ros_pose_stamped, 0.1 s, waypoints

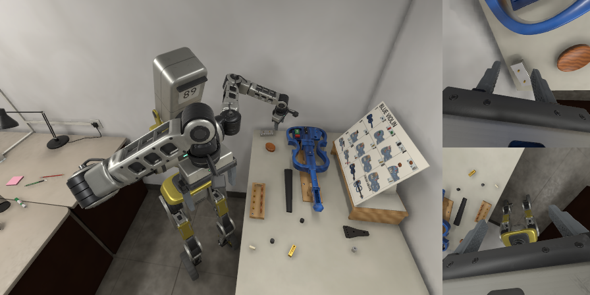R 396 -73 495, 0 0 -100, 0 -100 0, 110. L -54 650 116, -22 21 -95, 22 -94 -26, 55. Base. Camera 704 -205 931, -65 37 -66, 56 83 -9
right_pose: {position: {x: 0.3962, y: -0.0730, z: 0.4949}, orientation: {x: 1.000, y: 0.000, z: 0.000, w: 0.000}}
right_gripper: {position: 0.1100}
left_pose: {position: {x: -0.0536, y: 0.6504, z: 0.1163}, orientation: {x: -0.980, y: -0.126, z: 0.098, w: 0.121}}
left_gripper: {position: 0.0546}
base: {forward: 0.0000, left: 0.0000, turn_left: 0.000}

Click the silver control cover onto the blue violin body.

right_pose: {position: {x: 0.3967, y: -0.0731, z: 0.4948}, orientation: {x: 1.000, y: 0.000, z: 0.000, w: 0.000}}
left_pose: {position: {x: -0.1084, y: 0.6290, z: 0.1062}, orientation: {x: -0.927, y: -0.373, z: 0.018, w: 0.040}}
